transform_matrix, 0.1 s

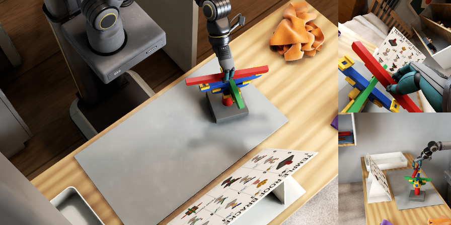R 518 156 1085, 0 0 -100, 89 -45 0, 10, tips 13 30 106, 18 53 107, 4 53 108. Camera 1000 -397 2268, -37 26 -89, 62 78 -3
matrix: 0.447 0.895 0.004 0.518 0.895 -0.447 -0.004 0.156 -0.002 0.005 -1.000 1.085; gripper: 0.010; thumb: 0.013 0.030 0.106; index: 0.018 0.053 0.107; middle: 0.004 0.053 0.108

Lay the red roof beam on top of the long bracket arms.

matrix: 0.396 0.918 0.001 0.517 0.918 -0.396 -0.001 0.181 -0.001 0.002 -1.000 1.073; gripper: 0.000; thumb: 0.014 0.056 0.095; index: 0.018 0.041 0.102; middle: 0.004 0.039 0.103
